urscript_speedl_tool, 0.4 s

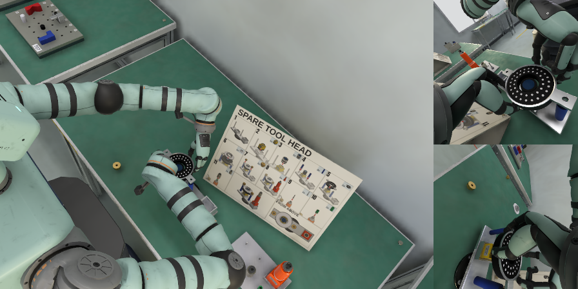R -70 954 529, 25 96 10, -35 0 94, 26, tips 14 13 104, 13 66 105, 5 37 63. L 16 957 559, -31 94 -12, -34 0 94, 26, tips 12 -13 105, 13 -65 105, 5 -36 62. Base. Camera 1080, 8 83 55, 100 -10 0

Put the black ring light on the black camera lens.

speedl(in_tool([0.007, -0.001, 0.020, 0.00, 0.00, 0.00]), a=5) # right
rq_move(219) # right
set_thumb([0.000, 0.000, 0.000]) # right
set_index([0.000, 0.000, 0.000]) # right
set_middle([0.000, 0.000, 0.000]) # right
speedl(in_tool([-0.007, -0.001, 0.020, 0.00, 0.00, 0.00]), a=5) # left
rq_move(221) # left
set_thumb([0.000, 0.000, 0.000]) # left
set_index([0.000, 0.000, 0.000]) # left
set_middle([0.000, 0.000, 0.000]) # left
set_base([0.000, 0.000, 0.000])
